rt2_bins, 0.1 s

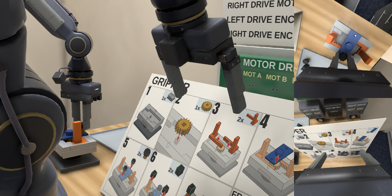R 352 -240 272, 42 0 -91, -1 -100 0, 110. L 375 235 102, -1 0 -100, -35 94 0, 25. Base. Camera -29 -571 379, 61 76 -22, 79 -62 1

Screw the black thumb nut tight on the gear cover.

0 128 128 128 128 128 128 0 128 128 128 128 128 116 212 128 128 128
